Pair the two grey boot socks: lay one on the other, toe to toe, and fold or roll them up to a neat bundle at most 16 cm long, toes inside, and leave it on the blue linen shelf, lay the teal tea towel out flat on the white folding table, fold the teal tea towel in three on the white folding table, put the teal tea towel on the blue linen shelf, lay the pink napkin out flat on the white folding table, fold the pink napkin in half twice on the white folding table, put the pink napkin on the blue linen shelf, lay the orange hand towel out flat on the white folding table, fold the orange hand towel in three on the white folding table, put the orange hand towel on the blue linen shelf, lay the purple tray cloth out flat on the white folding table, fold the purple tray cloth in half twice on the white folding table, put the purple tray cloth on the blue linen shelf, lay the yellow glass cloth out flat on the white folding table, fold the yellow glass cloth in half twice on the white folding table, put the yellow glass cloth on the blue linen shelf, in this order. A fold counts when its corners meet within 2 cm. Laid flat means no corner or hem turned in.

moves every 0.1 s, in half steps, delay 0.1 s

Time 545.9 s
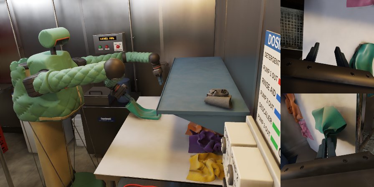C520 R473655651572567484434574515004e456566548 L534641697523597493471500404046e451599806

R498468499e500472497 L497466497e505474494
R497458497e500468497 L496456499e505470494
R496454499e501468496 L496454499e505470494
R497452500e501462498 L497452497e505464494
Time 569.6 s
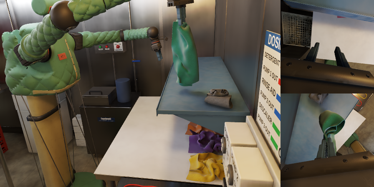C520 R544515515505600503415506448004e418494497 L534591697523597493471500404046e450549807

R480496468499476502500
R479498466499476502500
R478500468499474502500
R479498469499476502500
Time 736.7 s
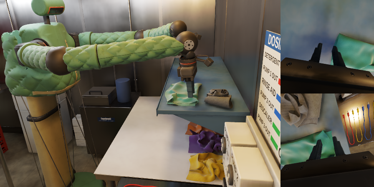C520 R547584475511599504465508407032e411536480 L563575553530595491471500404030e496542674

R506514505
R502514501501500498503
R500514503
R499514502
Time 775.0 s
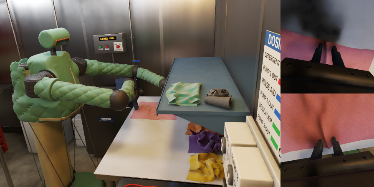C520 R480681669520598495479500402027e457610548 L553681653530595493479500402027e477627768

hold
R498502499500500500494 L497502497501500498494
hold
R498504499500500500495 L497504497500500500495
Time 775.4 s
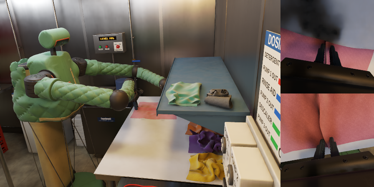C520 R480681669520598495479500402015e457610548 L553681653531595493479500402015e477627768

hold
R496502499500500500496 L497502500502500501496
hold
L496504499500500500495
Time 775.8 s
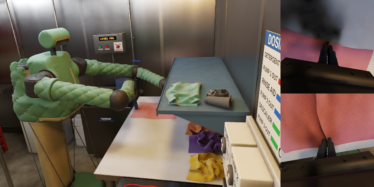C520 R480681669520598495479500402004e457610548 L553681653531595494479500402004e477627768

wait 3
R497504497 L497502500
R497504497500500500495
R497502497 L498504499
hold
L496502499
hold
R498504499 L497504500
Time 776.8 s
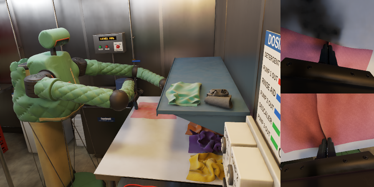C520 R480681669520598496479500402004e457610547 L553681653531595493479500402002e477627768

hold
R497502497
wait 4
R498504499 L496502499
hold
R498502499 L498504499
hold
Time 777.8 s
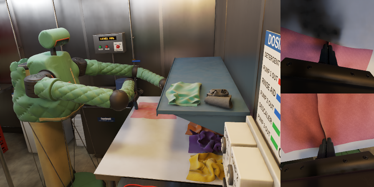C520 R480681669520598495479500402002e457610548 L553681653531595493479500402002e477627768

hold
R496494499 L496496499
R496484499 L496486499500500497500
R494470498 L496470499498500493500
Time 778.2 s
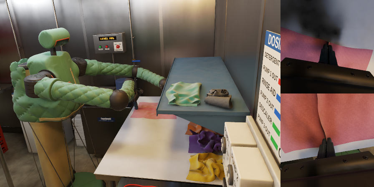C520 R480681669520598495479500402002e457610548 L553681653531595493479500402002e477627768

R493458496 L491454498499500492500
R492452494 L488450498499500492500
R491450492 L490450497498500490500
R490454494500498500500 L493454496498500490500
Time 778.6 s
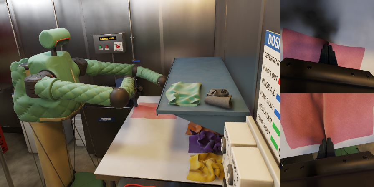C520 R479674669520598495479500402002e457606546 L552673653536593493479500402002e477625770

R488456498 L492456494498500487500e502488501
R487456497 L491456495496500486500
R485452495 L488454495496500486500
R485452493 L488452492498500487500
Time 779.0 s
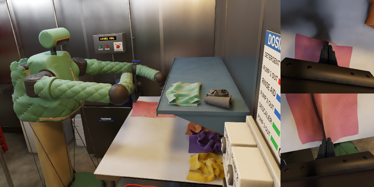C520 R477664668520598496480500402002e457600545 L550664652544589490479500402002e476622773

R487452491 L489450491498500487500
R491454492 L491450492498500487500
R492454494 L492452491498500487500
R492454494500500497500 L495452490498500487500e507488495
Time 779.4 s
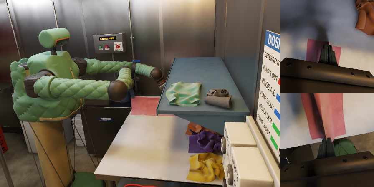C520 R475654666520598496480500402002e457594543 L548654650552584489479500402002e476620774

R492452494498500496500 L495452490499500489500
R492452494 L495452490498500490500
R492458494500500497500 L494456492497500492500
R492470494 L495468493498500493500
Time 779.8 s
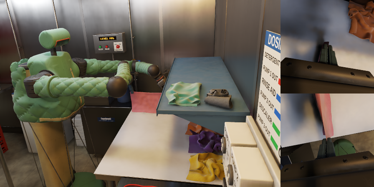C520 R474644665522597495480499402002e456588542 L548644649559580487479500402002e477617774

R492478494 L497478495
R494488495 L497488495
hold
hold
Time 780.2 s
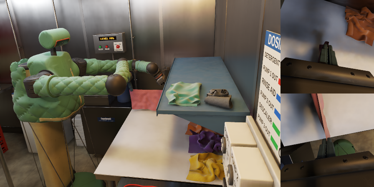C520 R474640664523597495480500402002e456586541 L547639648561578487479500402002e477615774

hold
hold
hold
hold
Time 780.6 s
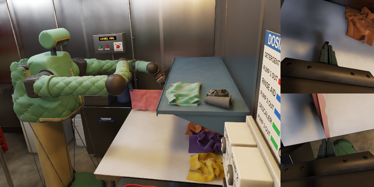C520 R474640664523597495480500402002e456586541 L547639648561578487479500402002e477615774

hold
hold
hold
hold
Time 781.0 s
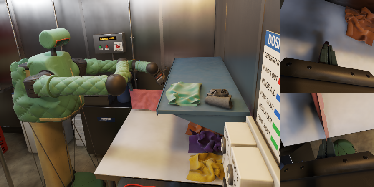C520 R474640664523597495480500402002e456586541 L547639648561578487479500402002e477615774

hold
hold
hold
hold
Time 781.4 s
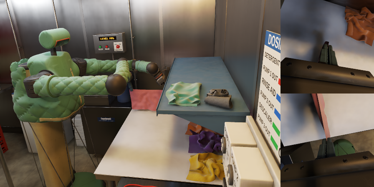C520 R474640664523597495480500402002e456586541 L547639648561578487479500402002e477615774

hold
hold
hold
hold
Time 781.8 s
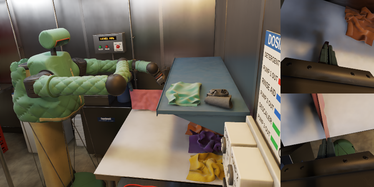C520 R474640664523597495480500402002e456586541 L547639648561578487479500402002e477615774

hold
R495496490 L498498490
R493496481500500497500 L496498480
R490496468 L492498469
R488496461500502500500 L488498461
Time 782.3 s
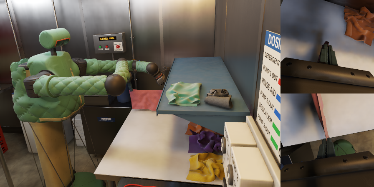C520 R473640661525597495480500402002e455585539 L547639645561578487479500402002e478616772

R487498460 L488498458e517504465
R487500466 L489498464
R493500484 L491500482
R497504503 L497508500
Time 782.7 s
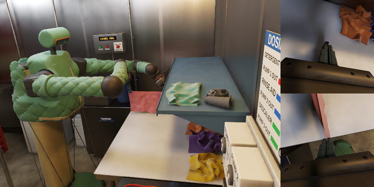C520 R471640654524597495479500402002e452585532 L545639638561578487479500402002e481616766

R504508520 L506510521500502500500
R508514531 L511514533
R507516535497500500500 L510514535497502503500
R507514532494502500500 L508510531496504505500
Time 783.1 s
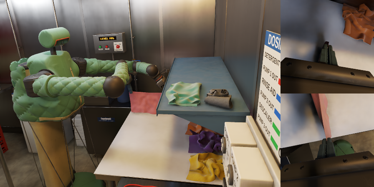C520 R473643659524597494479499402002e454586536 L546643643560578486478500402002e479617769

R507512529494502500500 L507510529496504505500
R507512529494502500500 L504512529495504506500
R507512529493502502500 L507514529495504506500
R505512531492502501500e515514547 L508516531494506508500
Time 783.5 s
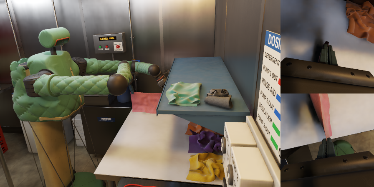C520 R475647665523597489477494403002e457587545 L548646650556581482476495403002e475618776

R505514531492502501500 L508516531495506509500e485502524
R504518532492502501500 L507516529495506509500
R505518528492502501500 L509514529495504509500
R504520527493502502500 L509520529495504509500
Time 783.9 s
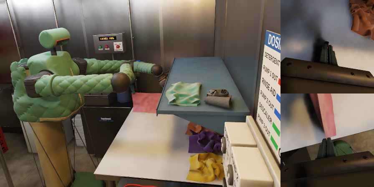C520 R477651673522596482476487404002e460588556 L551650657550583476472490405002e471618783

R505518528493502502500 L508518525494504508500
R504520529493502502500 L506520526494504508500
R504522529492502501500 L508522528494504508500
R505522525492502501500 L508524528494504508500
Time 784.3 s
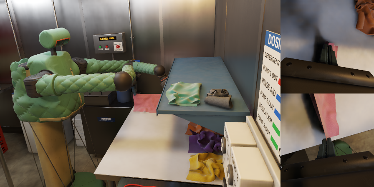C520 R479656679520595476475482405002e462589566 L553655663544585471470483406002e467619787

R506522524493502499500 L505524525496504507500
R506522526494502500500 L502524523496504507500
R506524526493502499500 L502522523494504508500
R504524527492502501500 L503520524494504508500e489504509
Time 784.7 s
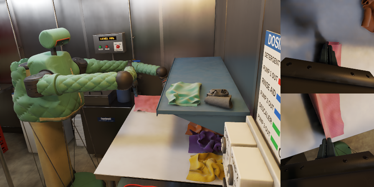C520 R481661685519594471473476407002e464590575 L554661669537587467469478408002e463620791

R502524525492502501500 L502520525494504508500
R505524525492502501500 L502524525494504508500
R505524525490502499500 L504526527492504509500
R506522526490504499500 L508524528492504509500
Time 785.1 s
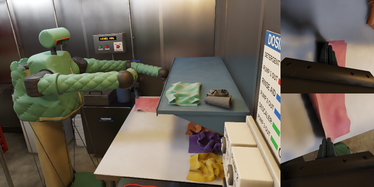C520 R483667691518591464472469409002e464592585 L555667675531587461468472410002e460620794

R506522526490504499500 L509524526491504508500
R505522525490502499500e497526556 L508526525491504508500
R503522524492502501500 L505522522492504506500e497512500
R502520523492502501500 L503520518494504508500
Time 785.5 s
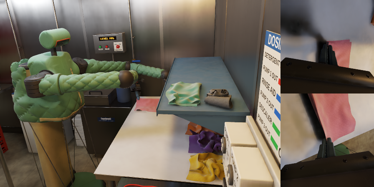C520 R484673697517588457470463412002e464595596 L558674681524586455467464413002e457623797

R503518521492502501500 L504516520492504506500
R502526520490502502500 L501524517492504506500
R503516515493502502500 L505514515495502503500
R503512508494502500500 L502510510497502503500
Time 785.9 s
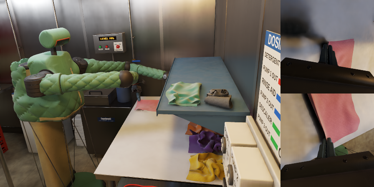C520 R486678702515585450469456416002e463598606 L559678685519584449466457416002e455623798

R499506502 L500504503497500503500
R496500499
hold
hold
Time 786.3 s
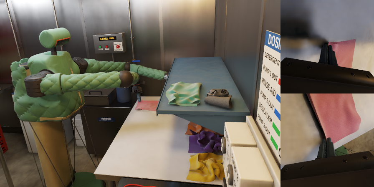C520 R486680702515585449469455417002e462599609 L560680686517584448467455417002e455624798

hold
hold
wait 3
R497496497500500500515 L497496497501500498514
R498496499500500500506 L496496499501500498506
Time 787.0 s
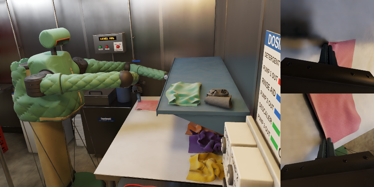C520 R486680702515585449469455416002e462599609 L560680686517584448467455417002e455624798

R498496499500500500510 L496494499500500500510
R498496499 L497494500
R497496500500500500509 L500494500500500500509
R495490503 L499488502
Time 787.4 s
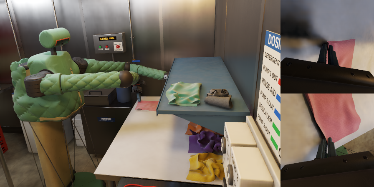C520 R486680702515585449469455416008e462599609 L559679686518584448467456417011e455624798

R493484505e497508513 L495484503
R492478509 L492480509
R491476511500500500503e497512516 L491476511500500500503
R492476512e497522516 L490478512e499504504
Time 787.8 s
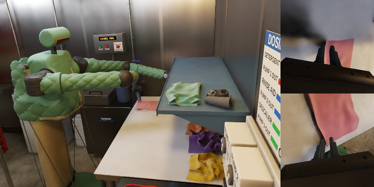C520 R485677704514585449469455416015e462598610 L559677688518584448467456417015e454622799

R494476510500502500503e495524515 L491478513500502500503
R494474500503502500500 L493474515501502498500e497492503
R493480489506502500504e502488491 L488482514504502498504
R495480475508504499500e504462480 L486484514508504497500
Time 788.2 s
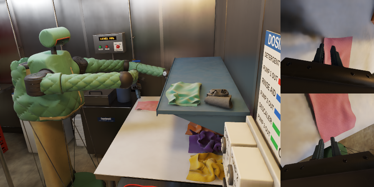C520 R484672706514585449468455416021e462601610 L558673691517584448466456417021e452620802

R494472466511506499504e506450465 L487478518510506495504e497490503
R490476460517508499500 L483480520512508495500
R489480454520510498504 L480484520515510495504
R494474448521512500500 L483478520516512493500
